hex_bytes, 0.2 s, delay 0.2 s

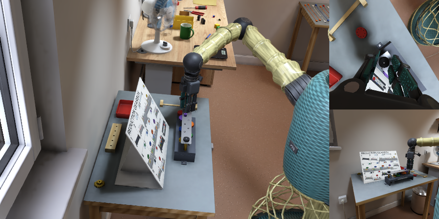R 175 998 1537, 0 100 -1, 51 -1 -86, 33. Camera 1123, 4 55 83, 100 -7 0

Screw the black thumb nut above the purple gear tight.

8008008008077F97F7FFE
